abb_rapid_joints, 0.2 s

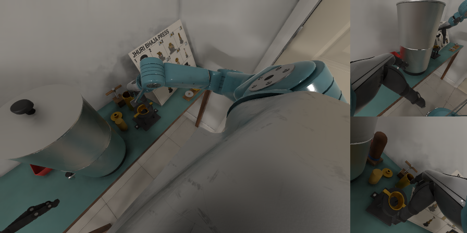R joints 41 46 -41 130 29 -92 54, 468 -214 144, 0 0 -100, 100 -1 0, 72, tips 15 -13 123, 16 106 124, 6 44 75. L joints -24 56 15 137 86 -51 16, 313 205 152, -22 -63 -75, -94 33 0, 96, tips 15 12 123, 21 -106 124, 4 -106 125. Torso joints 268. Base. Camera 129 -52 568, 35 -40 -85, -76 -65 0
T_ROB_R: MoveAbsJ [40.8,46.1,-40.8,129.6,28.6,-91.6,54.2], vmax, fine, tool0;
T_ROB_R: g_MoveTo 72.5;
T_ROB_R: Set_thumb [14.9,-12.6,122.7];
T_ROB_R: Set_index [15.7,105.9,123.7];
T_ROB_R: Set_middle [6.2,43.8,74.8];
T_ROB_L: MoveAbsJ [-24.5,56.1,15.1,137.2,85.9,-50.8,16.1], vmax, fine, tool0;
T_ROB_L: g_MoveTo 96.0;
T_ROB_L: Set_thumb [15.1,12.0,123.1];
T_ROB_L: Set_index [21.2,-105.6,124.2];
T_ROB_L: Set_middle [4.1,-106.2,125.3];
Set_torso [268.2];
Set_base [0.0,0.0,0.0];

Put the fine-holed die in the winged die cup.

T_ROB_R: MoveAbsJ [38.4,50.9,-38.5,129.5,33.1,-85.4,53.1], vmax, fine, tool0;
T_ROB_R: g_MoveTo 64.0;
T_ROB_R: Set_thumb [14.9,-2.6,124.7];
T_ROB_R: Set_index [14.7,101.9,124.7];
T_ROB_R: Set_middle [6.2,43.8,74.7];
T_ROB_L: MoveAbsJ [-24.5,56.1,14.9,137.3,85.7,-50.7,16.2], vmax, fine, tool0;
Set_base [0.0,-0.2,0.0];
